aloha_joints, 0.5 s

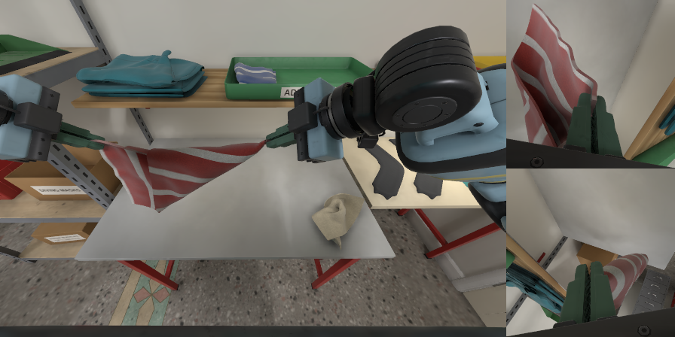R joints 105 36 -53 127 72 -80 -18, 471 -40 1099, 46 59 -67, -81 -2 -58, 3. L joints 97 71 -37 128 85 -90 -41, 471 317 1095, 56 -19 -81, 83 2 56, 3. Torso joints 394. Base. Head 0 46. Camera 199 0 1299, 70 0 -72, 0 -100 0
[1.685, 1.247, -0.643, 2.229, 1.476, -1.573, -0.710, 0.02, 1.833, 0.622, -0.921, 2.215, 1.251, -1.395, -0.312, 0.03, 0.394, 0.000, 0.000, 0.000, 0.002, 0.799]

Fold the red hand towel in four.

[1.683, 1.262, -0.643, 2.235, 1.468, -1.575, -0.730, 0.02, 1.838, 0.623, -0.951, 2.231, 1.228, -1.400, -0.271, 0.05, 0.395, 0.000, 0.000, 0.000, 0.002, 0.800]
